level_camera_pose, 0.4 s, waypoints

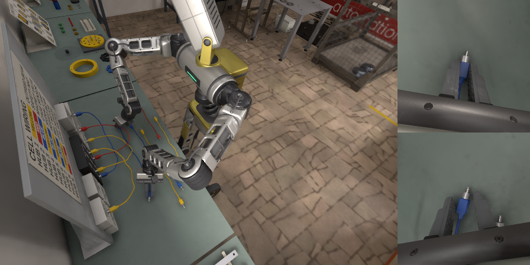R -371 904 702, -55 82 15, 52 20 83, 29. L -148 905 316, -5 84 -54, -99 -12 -9, 13. Base. Camera 1743, 7 80 60, 100 -8 0
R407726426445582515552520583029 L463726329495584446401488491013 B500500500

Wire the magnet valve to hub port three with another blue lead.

R407726426445582514552520583000 L463726329495584446401488491000 B499500500
